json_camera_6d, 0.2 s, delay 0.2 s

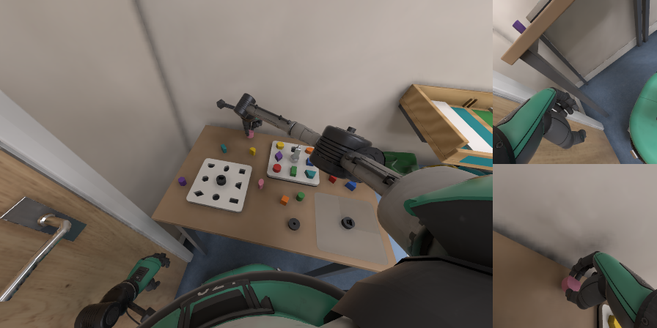R 13 -154 770, -2 62 78, 35 -73 59, 22, tips 15 28 124, 23 66 125, 6 65 125, -10 40 65, -22 39 59. L -303 392 585, -3 63 78, -21 76 -62, 40, tips 15 -19 125, 21 -74 125, 4 -74 125, -12 -75 122, -27 -77 109. Base. Camera 1352, 2 -63 -78
{"right": {"position": [0.013, -0.154, 0.770], "rotation": [-0.936, -0.284, 0.206, 0.351, -0.728, 0.589], "gripper": 0.022, "thumb": [0.015, 0.028, 0.124], "index": [0.023, 0.066, 0.125], "middle": [0.006, 0.065, 0.125], "ring": [-0.010, 0.040, 0.065], "little": [-0.022, 0.039, 0.059]}, "left": {"position": [-0.303, 0.392, 0.585], "rotation": [0.978, 0.177, -0.109, -0.206, 0.756, -0.622], "gripper": 0.040, "thumb": [0.015, -0.019, 0.125], "index": [0.021, -0.074, 0.125], "middle": [0.004, -0.074, 0.125], "ring": [-0.012, -0.075, 0.122], "little": [-0.027, -0.077, 0.109]}, "base": [0.000, 0.000, 0.000]}

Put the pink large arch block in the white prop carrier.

{"right": {"position": [0.074, -0.153, 0.728], "rotation": [-0.989, 0.098, -0.107, -0.144, -0.774, 0.617], "gripper": 0.005, "thumb": [0.019, 0.063, 0.110], "index": [0.021, 0.048, 0.119], "middle": [0.005, 0.048, 0.117], "ring": [-0.010, 0.040, 0.060], "little": [-0.020, 0.039, 0.056]}, "left": {"position": [-0.302, 0.392, 0.585], "rotation": [0.978, 0.177, -0.109, -0.206, 0.756, -0.622], "gripper": 0.040, "thumb": [0.015, -0.019, 0.124], "index": [0.021, -0.075, 0.125], "middle": [0.004, -0.075, 0.125], "ring": [-0.012, -0.075, 0.122], "little": [-0.027, -0.077, 0.109]}, "base": [0.000, 0.000, 0.000]}
